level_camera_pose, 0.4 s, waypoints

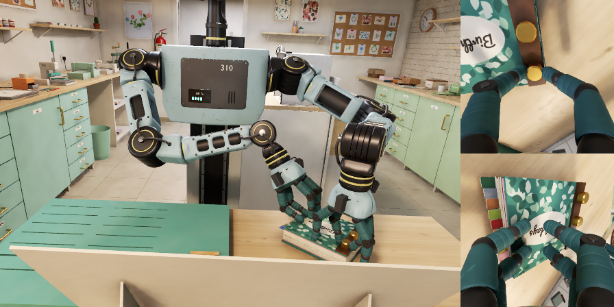R 205 382 672, 51 77 -39, 61 -64 -46, 14, tips 19 -15 131, 19 15 131, -19 15 131, -19 -15 131. L 251 383 551, 0 100 0, 63 0 -78, 14, tips 18 12 131, 19 -18 135, -19 -56 131, -19 56 131. Base. Camera 441, 1 33 94, 100 -4 0
R551595418551577461561436454014t500500500i500500500m500500500r500500500 L563596388500600500563500422014t500500500i500500500m500500500r500500500 B500500500

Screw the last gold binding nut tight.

R551598418551577461561436453026t501488503m500499500r500478504 L562596388500600500545500411000t500490496i500509498r500501500
